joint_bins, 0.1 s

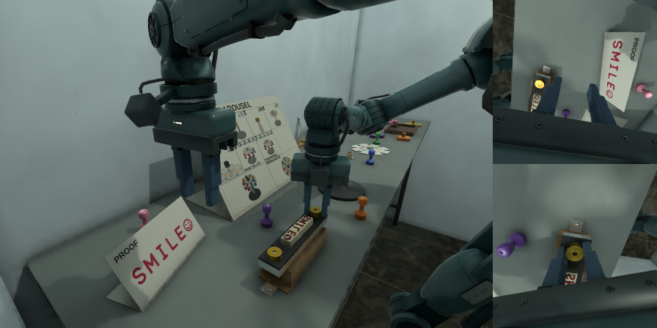R joints 57 5 -71 89 -124 103 159, 411 39 74, 0 0 -100, -100 -9 0, 25. L joints 102 38 -107 74 -78 84 -69, 559 258 202, 0 0 -100, 98 -22 0, 40. Torso joints 435. Base. Camera 373 534 374, 35 -86 -37, -93 -37 -2

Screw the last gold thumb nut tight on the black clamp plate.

128 128 128 128 128 128 129 90 128 128 128 128 128 128 128 92 128 128 128 128
